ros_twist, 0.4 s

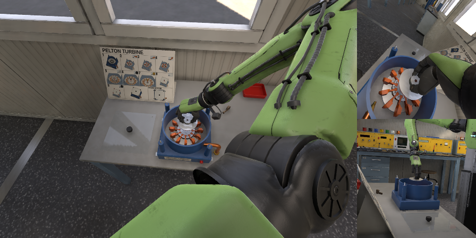R 371 -295 186, 0 0 -100, 77 64 0, 25, tips 16 26 124, 25 65 125, 6 67 125, -10 43 56. Base. Head -37 57. Camera 105 -42 761, 43 -33 -84, -61 -80 0

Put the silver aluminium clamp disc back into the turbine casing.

twist: {linear: {x: 0.003, y: 0.001, z: -0.059}, angular: {x: 0.00, y: 0.00, z: 0.00}}
gripper: {position: 0.010}
thumb: {thumb_x: -0.003, thumb_y: -0.001, thumb_z: 0.002}
index: {index_x: 0.000, index_y: 0.000, index_z: 0.000}
middle: {middle_x: 0.000, middle_y: 0.000, middle_z: 0.000}
ring: {ring_x: 0.000, ring_y: 0.000, ring_z: 0.000}
cmd_vel: {linear: {x: 0.000, y: 0.000}, angular: {z: 0.000}}
head: {pan: 0.00, tilt: 0.00}
